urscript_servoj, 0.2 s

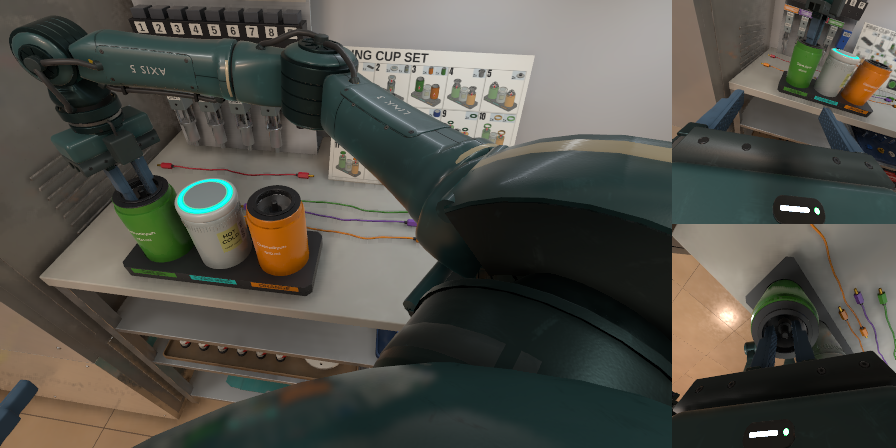R joints 91 20 -84 63 -92 96 34, 581 -132 158, 0 0 -100, 15 -99 0, 23. L joints 47 72 -80 129 -54 -12 -63, 434 129 128, 66 -73 -18, -74 -67 0, 105. Torso joints 403. Base. Head -48 46. Camera 84 -60 482, 47 -52 -72, -74 -67 0
servoj([1.5912, 0.3570, -1.4708, 1.0989, -1.6049, 1.6756, 0.5878]) # right
rq_move(202) # right
servoj([0.8224, 1.2627, -1.3902, 2.2476, -0.9390, -0.2149, -1.1028]) # left
rq_move(11) # left
set_torso([0.403])
set_base([0.000, 0.000, 0.0000])
set_head([-0.8324, 0.7980])

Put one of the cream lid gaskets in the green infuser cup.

servoj([1.6326, 0.3873, -1.4518, 1.1380, -1.5802, 1.7234, 0.6002]) # right
servoj([0.8257, 1.2621, -1.3934, 2.2479, -0.9345, -0.2159, -1.1069]) # left
set_base([0.000, 0.000, -0.0002])
set_head([-0.8310, 0.7977])
